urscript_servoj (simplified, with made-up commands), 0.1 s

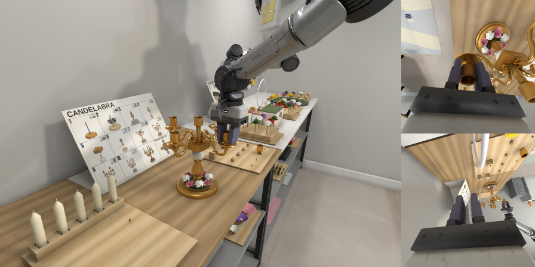R joints -38 23 12 140 52 -79 -49, 222 -255 300, 28 49 -82, -86 50 0, 15. L joints 8 77 -59 120 48 -57 -75, 260 402 218, 1 -1 -100, 81 -59 1, 29. Torso joints 634. Base. Camera 333 1071 473, 1 -94 -34, -100 -2 2
right: servoj([-0.6707, 0.4018, 0.2038, 2.4427, 0.9083, -1.3710, -0.8591])
right: rq_move(215)
left: servoj([0.1459, 1.3352, -1.0214, 2.0870, 0.8308, -0.9958, -1.3141])
left: rq_move(177)
set_torso([0.634])
set_base([0.000, 0.000, 0.0000])

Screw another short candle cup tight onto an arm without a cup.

right: servoj([-0.6699, 0.4022, 0.2041, 2.4425, 0.9088, -1.3713, -0.8589])
left: servoj([0.1811, 1.3411, -1.0625, 2.0870, 0.8310, -0.9844, -1.6561])
left: rq_move(189)
set_base([0.000, 0.000, 0.0002])
